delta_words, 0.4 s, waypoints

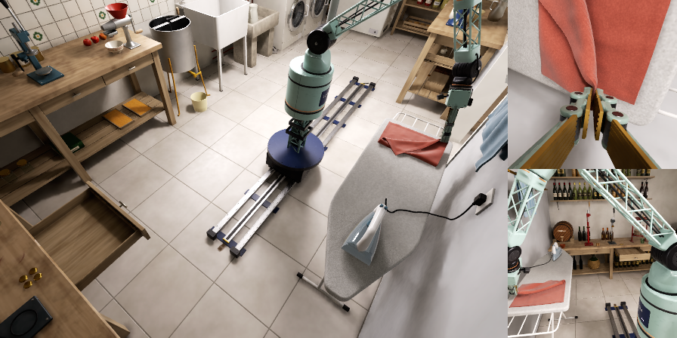R 1012 916 1005, -4 87 -50, 53 44 73, 4. Base. Camera 1864, 1 76 65, 100 -2 0

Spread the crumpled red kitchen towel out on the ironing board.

R right 27 down 27 away 36 tipnear 3 tipleft 2 close 4 B500501500
